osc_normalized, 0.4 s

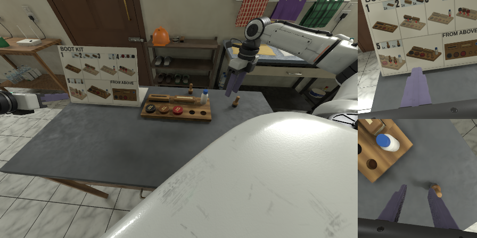R 341 -575 916, 0 1 -100, -9 -100 -1, 48. L 769 65 954, 59 -60 -54, -71 -70 0, 0. Base. Head -40 49. Camera 130 -50 1277, 51 -42 -75, -64 -77 0

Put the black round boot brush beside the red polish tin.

[-0.093, -0.290, -0.188, 0.000, 0.006, 0.005, 0.29, 0.000, 0.000, 0.000, 0.000, 0.000, 0.000, 1.00, 0.000, 0.000, 0.000, 0.000, 0.000]
